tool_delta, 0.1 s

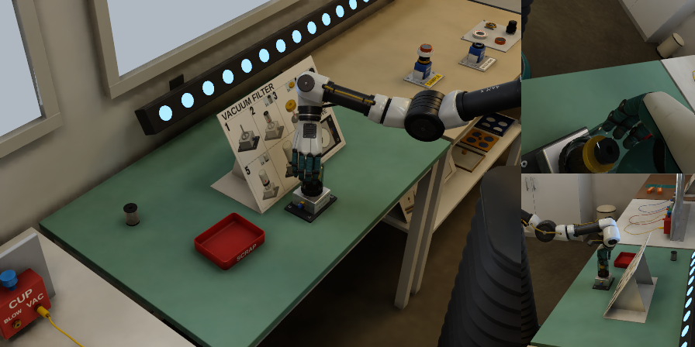R 137 1043 1329, -1 100 0, -8 0 -100, 56, tips 15 13 124, 22 84 126, 4 82 125, -12 77 122, -28 79 110. Base. Camera 1161, 0 62 78, 100 0 0

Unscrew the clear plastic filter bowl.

R502501499500501536506t500496500i500503500m500502500r500504500l500504500 B500500500
